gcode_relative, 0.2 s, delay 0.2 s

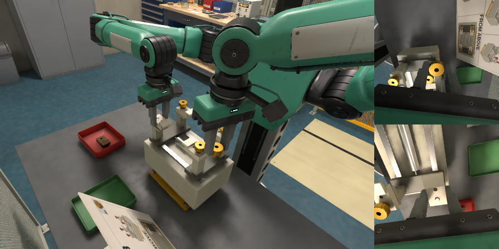R 442 -126 245, 0 0 -100, 100 -4 0, 33. L 482 112 329, 0 0 -100, 95 -31 0, 29. Base. Camera 772 279 631, -59 -52 -61, -70 71 7

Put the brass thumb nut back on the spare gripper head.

T1 G91 G1 X-0.1 Y-0.2 Z-2.6 A0.0 B0.0 C0.0 S23.4
T2 G91 G1 X0.0 Y0.0 Z0.0 A0.0 B0.0 C0.0 S0.0
